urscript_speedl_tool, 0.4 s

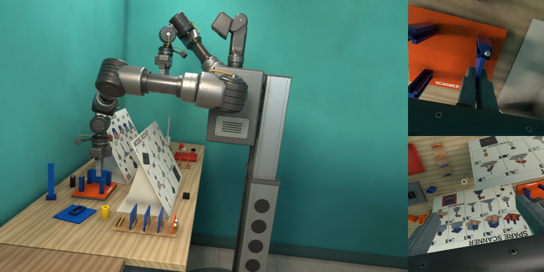R -173 103 1423, 0 100 0, -4 0 -100, 110. L -383 479 1203, 0 100 0, 4 0 100, 4. Base. Camera 546, 2 23 97, 99 -10 0

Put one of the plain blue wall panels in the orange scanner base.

speedl(in_tool([0.000, 0.000, 0.000, 0.00, 0.00, 0.00]), a=5) # right
rq_move(0) # right
speedl(in_tool([0.001, 0.001, 0.015, 0.00, 0.00, 0.00]), a=5) # left
rq_move(255) # left
set_base([0.000, 0.000, 0.000])
